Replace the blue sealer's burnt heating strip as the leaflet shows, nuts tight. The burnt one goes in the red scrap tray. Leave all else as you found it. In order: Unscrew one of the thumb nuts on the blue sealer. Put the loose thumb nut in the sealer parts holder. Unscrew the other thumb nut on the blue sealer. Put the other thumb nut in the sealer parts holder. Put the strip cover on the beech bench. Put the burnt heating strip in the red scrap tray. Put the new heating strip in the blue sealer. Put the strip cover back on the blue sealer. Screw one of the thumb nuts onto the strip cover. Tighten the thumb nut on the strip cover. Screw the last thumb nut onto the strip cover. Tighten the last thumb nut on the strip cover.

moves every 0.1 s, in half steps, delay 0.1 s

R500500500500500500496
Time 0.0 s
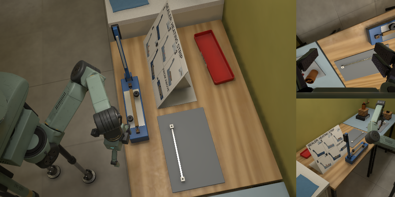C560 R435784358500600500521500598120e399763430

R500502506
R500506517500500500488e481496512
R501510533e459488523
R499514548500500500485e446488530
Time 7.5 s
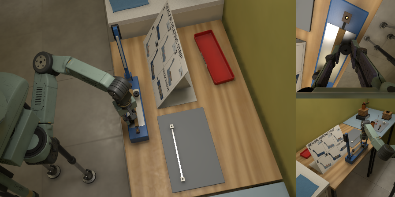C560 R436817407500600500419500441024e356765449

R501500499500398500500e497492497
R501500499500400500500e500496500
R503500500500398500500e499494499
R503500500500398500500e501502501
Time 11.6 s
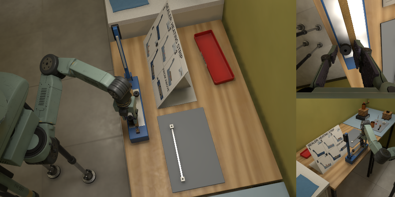C560 R436817407500600500597500477038e359774451

R500502500500602500500e501498499
R500500500500600500500e496490499
R500500500500602500500e499502501
R500500500500602500500e500500500
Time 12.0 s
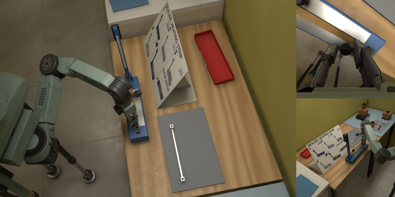C560 R436817407500600500556500417038e359773451

R500500500500602500500e501506501
R500500500500604500500e499496499
R500500500500604500500e501498499
R500500500500604500500e501504501
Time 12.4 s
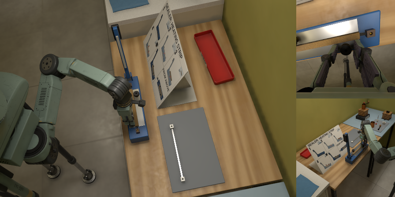C560 R436817407500600500485500401038e359774451

R501500499500602500500e499500501
R501500499500600500500e500500500
R500500500500602500500e496494499
R500500500500602500500
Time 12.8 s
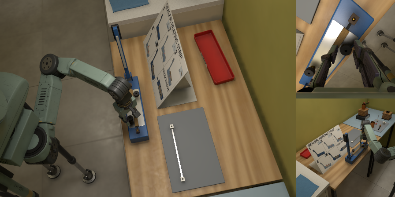C560 R436817407500600500421500438038e359774451

R499500501500602500500e497498500
R500500500500602500500e499500501
R500500500500602500500e496490499
R501500499500602500500e501504501
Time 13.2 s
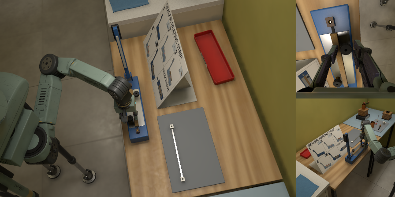C560 R436817407500600500400500508038e359774451

R500500500500602500500e500500500
R500500500500602500500e500502500
R500500500500600500500e499494499
R500500500500604500500e501498499
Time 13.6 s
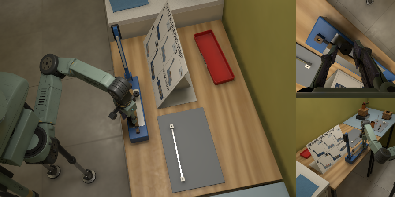C560 R436817407500600500432500573038e359774451

R500500500500602500500
R500500500500594500500
R500500500500584500500e513526504
R500500500500564500500e500492497
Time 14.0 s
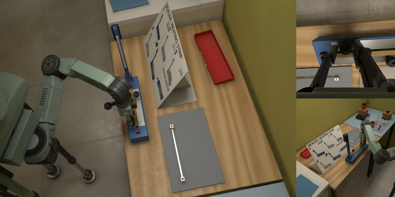C560 R436817407500600500499500600038e361777452

R499500501500548500500e493480496
R499500501500524500500
R500500500500508500500
hold
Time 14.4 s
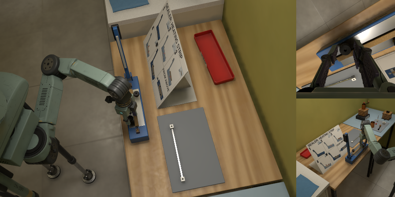C560 R436817407500600499534501594038e360776452

R500500500501500499462
hold
R500500500500500500500
hold
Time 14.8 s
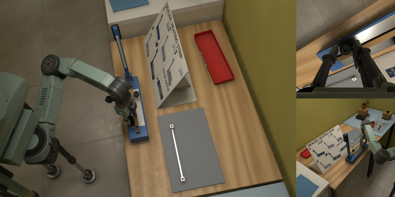C560 R436817407501600500535500594032e360776452

hold
hold
hold
hold
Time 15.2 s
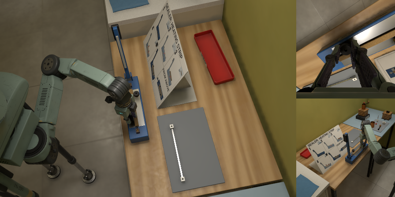C560 R436817407500600500535500594024e360776452

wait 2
R501498501
R501496501500496500500
R501496501500482500500
R501496501500464500500
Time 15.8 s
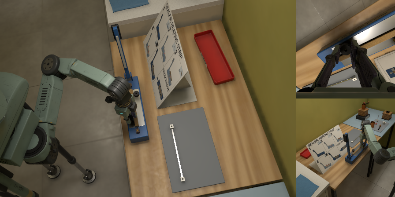C560 R436817407500600500534500594024e360776452

R501496501500444500500
R501496501500426500500
R501496501500410500500e485456487
R501496501500400500500
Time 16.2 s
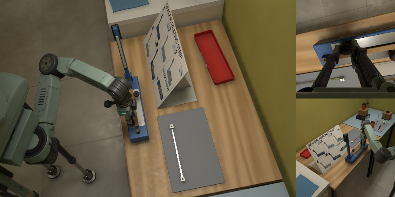C560 R436817407500600500497500600024e359772451

R501496501500396500500e490470490
R501496501500396500500e494484494
R501496501500396500500e499496499
R501496501500396500500e500494497
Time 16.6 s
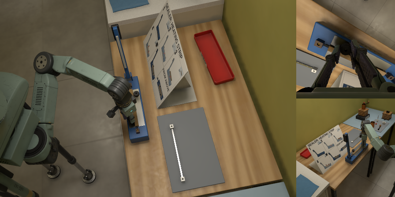C560 R436817407500600500431500572024e356765449

R501496501500396500500e501498499
R501494501500396500500e500494497
R501494501500396500500e500500500
R501494501500398500500e500498500
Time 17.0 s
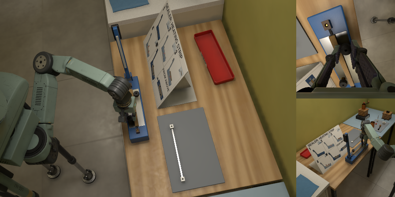C560 R436817407500600500400500505024e356765449

R500496500500396500500e503508503
R500496500500396500500e501496499
R500496500500396500500e503502500
R500496500500398500500e500494497
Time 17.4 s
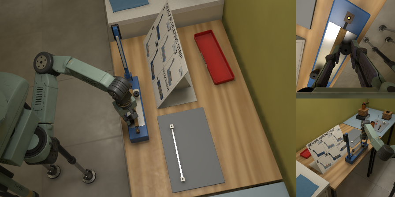C560 R436817407500600500424500435024e356765449

R500496500500398500500e503502500
R500496500500398500500e500492497
R503496500500398500500e503500500
R503496500500396500500e499490496
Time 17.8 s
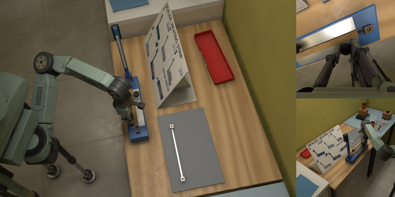C560 R436817407500600500488500401024e356765449

R503496500500398500500e500500500
R501496501500398500500e497494497
R503496500501396499500e501502501
R503496500501396499500e500498500
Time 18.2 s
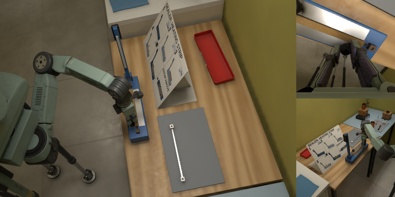C560 R436817407499600500559500419024e356765448

R503496500501396499500e503504503
R503496500500398500500e500494497
R503496500500396500500e501498499
R503496500500398500500e500494497
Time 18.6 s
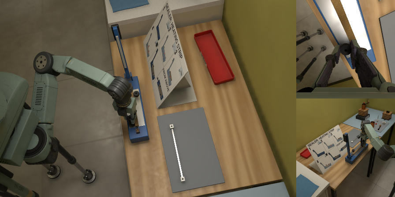C560 R436816407500600500598500482024e356765449

R503496500500404500500e504504501
R503496500500416500500
R503496500500434500500e500494497
R503496500500452500500e501498499
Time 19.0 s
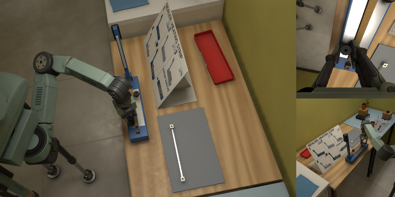C560 R436816407500600499588500548024e356765449

R501496501500474500500
hold
hold
R501498501500500500515
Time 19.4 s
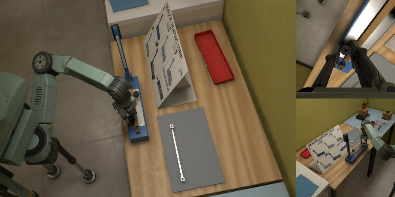C560 R436816407500600500574500567024e356765448

R501500501500500500514
R501500501
hold
hold
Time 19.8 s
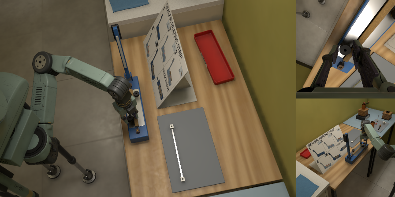C560 R436816407500600500574500567038e356764448

hold
hold
R500500500500518500500
R500500500500536500500
R500500500500556500500
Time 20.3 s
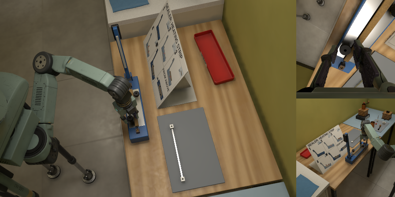C560 R436816407500600500580500560038e356765449

R500500500500576500500e514536511
R500500500500590500500
R500500500501598499500
R500500500501602499500e506512503
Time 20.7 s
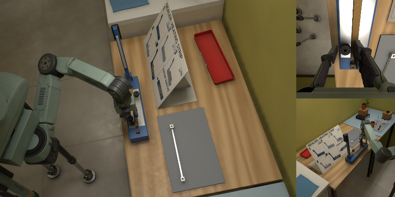C560 R436816407500600499600500508038e358772451

R500500500500604500500e501498499
R500500500501602501500e500490497
R500500500500602500500
R500500500500602500500e500498500
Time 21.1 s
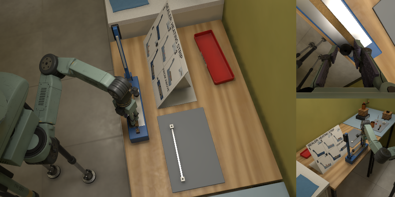C560 R436816407500600500579500438038e359773451

R500502500500604500500e500500500
R499500499500604500500e494488497
R499500499500604500500
R500500500500600500500e500500500
